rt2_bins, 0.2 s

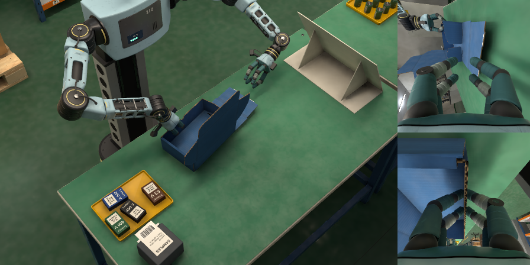R 388 -73 861, -2 37 -93, -99 -14 -3, 0, tips 19 -4 130, 19 8 131, -19 8 130, -19 -5 130. L 424 312 893, 13 -92 -37, -5 36 -93, 20, tips 19 18 131, 19 -18 131, -19 -18 131, -19 18 131. Base. Camera 1423 -817 2500, -46 39 -80, 65 76 -1

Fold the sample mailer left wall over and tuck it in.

0 129 125 133 142 130 128 255 128 128 128 128 128 128 128 128 128 128 128 128 128 128 127 128 128 128 209 128 128 128 128 128 128 128 128 128 128 128 128 128 128 128
